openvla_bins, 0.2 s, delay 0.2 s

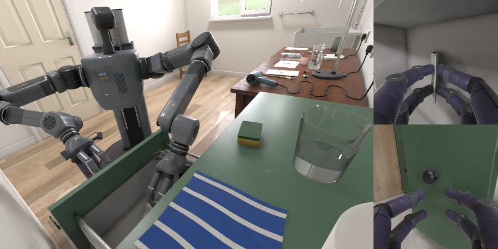R -282 179 640, 71 70 -13, 41 -55 -73, 36, tips 22 -27 176, 22 27 176, -22 27 176, -22 -27 176. L -84 264 608, -31 95 -4, 50 20 84, 0, tips 23 8 176, 22 -10 177, -22 -11 177, -22 8 176. Camera 1160, -8 -85 -52

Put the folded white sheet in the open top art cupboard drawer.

128 128 128 128 128 128 60 128 128 128 128 128 128 128 128 128 128 128 128 128 128 129 128 128 128 0 128 138 133 128 116 136 128 116 136 128 140 137
